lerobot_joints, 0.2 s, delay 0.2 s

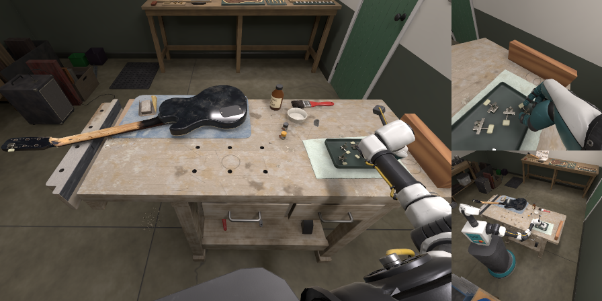R joints 4 56 70 18 -64 100, 388 -732 73, 34 -5 -94, -15 -99 0, 7, tips 15 31 124, 16 63 126, 6 44 74, -10 41 65, -21 39 59. Torso joints 461. Base. Head -18 48. Camera 65 -31 662, 64 -20 -74, -31 -95 0
{"j1.pos": 4.1, "j2.pos": 55.9, "j3.pos": 70.1, "j4.pos": 17.6, "j5.pos": -63.5, "j6.pos": 100.5, "grip.pos": 8, "thumb_x.pos": 15.2, "thumb_y.pos": 30.9, "thumb_z.pos": 124.1, "index_x.pos": 15.6, "index_y.pos": 62.7, "index_z.pos": 125.7, "middle_x.pos": 6.1, "middle_y.pos": 43.7, "middle_z.pos": 74.4, "ring_x.pos": -10.1, "ring_y.pos": 40.6, "ring_z.pos": 65.5, "little_x.pos": -21.2, "little_y.pos": 39.2, "little_z.pos": 59.1, "t1.pos": 461.0, "forward.pos": 0.0, "left.pos": 0.0, "turn_left.pos": 0.0, "pan.pos": -17.9, "tilt.pos": 47.9}

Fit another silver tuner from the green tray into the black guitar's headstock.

{"j1.pos": 13.4, "j2.pos": 49.9, "j3.pos": 61.3, "j4.pos": 11.4, "j5.pos": -62.2, "j6.pos": 95.7, "grip.pos": 8, "thumb_x.pos": 15.4, "thumb_y.pos": 31.2, "thumb_z.pos": 124.7, "index_x.pos": 15.4, "index_y.pos": 63.0, "index_z.pos": 125.8, "middle_x.pos": 5.9, "middle_y.pos": 43.9, "middle_z.pos": 73.9, "ring_x.pos": -10.2, "ring_y.pos": 40.6, "ring_z.pos": 65.6, "little_x.pos": -21.0, "little_y.pos": 39.3, "little_z.pos": 59.1, "t1.pos": 461.0, "forward.pos": -0.1, "left.pos": 0.0, "turn_left.pos": 0.0, "pan.pos": -17.8, "tilt.pos": 47.9}
